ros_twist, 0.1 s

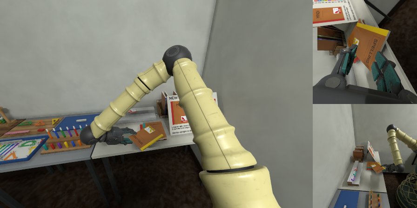R 646 -150 117, 23 -77 -60, -16 57 -80, 49. Base. Head -29 28. Camera 130 -45 607, 77 -43 -47, -48 -88 0

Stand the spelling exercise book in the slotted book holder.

twist: {linear: {x: -0.034, y: 0.056, z: -0.119}, angular: {x: -0.77, y: -0.18, z: -0.09}}
gripper: {position: 0.049}
cmd_vel: {linear: {x: 0.000, y: 0.000}, angular: {z: 0.00}}
head: {pan: 0.00, tilt: 0.00}
